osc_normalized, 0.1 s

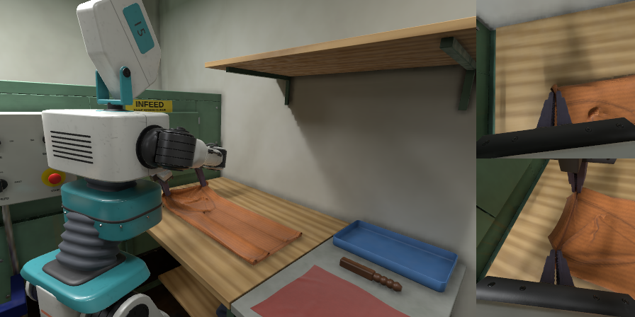R 452 166 825, 47 15 -87, -13 -96 -24, 5. L 663 98 823, 34 -10 -93, -36 -93 -3, 6. Base. Camera -439 -658 1257, 88 43 -21, 45 -89 3

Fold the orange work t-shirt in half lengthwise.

[-0.011, -0.024, 0.017, 0.025, 0.003, -0.055, 1.00, -0.010, -0.022, 0.017, -0.005, 0.000, 0.000, 1.00, 0.000, 0.000, 0.000]
